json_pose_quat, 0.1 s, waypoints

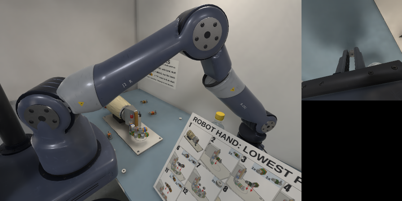R 527 -331 40, 0 0 -100, -88 47 0, 14. Base. Camera 37 -369 500, 60 66 -46, 75 -66 3
{"arm": {"position": [0.527, -0.331, 0.040], "rotation": [0.001, -0.514, 0.858, -0.002], "gripper": 0.014}, "base": [0.000, 0.000, 0.000]}

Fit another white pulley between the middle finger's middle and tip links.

{"arm": {"position": [0.527, -0.331, 0.058], "gripper": 0.000}, "base": [0.000, 0.000, 0.001]}
